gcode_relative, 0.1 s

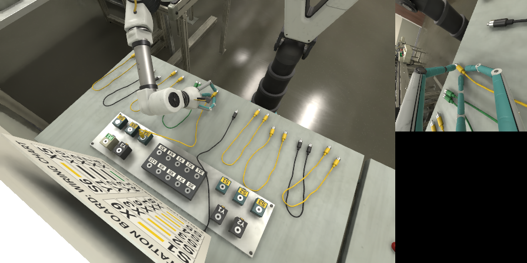R 283 -232 18, -75 23 -62, 59 -18 -79, 25, tips 0 -22 199, 15 9 199, -15 8 200. Base. Camera 772 -46 688, -40 -22 -89, -45 89 -2

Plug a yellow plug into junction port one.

G91 G1 X0.0 Y0.2 Z-0.3 A0.0 B0.0 C-0.3 S24.3
